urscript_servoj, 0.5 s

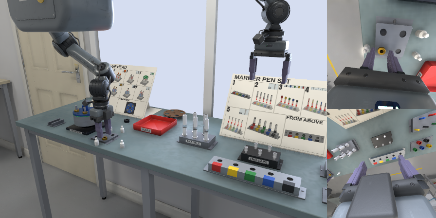R joints -44 121 17 102 -55 15 123, 434 -483 316, 0 0 -100, 0 -100 0, 94. L joints 43 33 -105 110 -60 -50 69, 197 124 39, 0 0 -100, 100 2 0, 36. Torso joints 656. Base. Camera -445 -729 496, 74 59 -32, 62 -79 -2
servoj([-0.7761, 2.1077, 0.3053, 1.7733, -0.9681, 0.2631, 2.1450]) # right
rq_move(0) # right
servoj([0.7514, 0.5795, -1.8259, 1.9118, -1.0487, -0.8725, 1.1975]) # left
rq_move(156) # left
set_torso([0.656])
set_base([0.000, 0.000, 0.0000])

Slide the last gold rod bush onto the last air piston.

servoj([0.7387, 0.5818, -1.8355, 1.8714, -0.9818, -0.8564, 1.1375]) # left
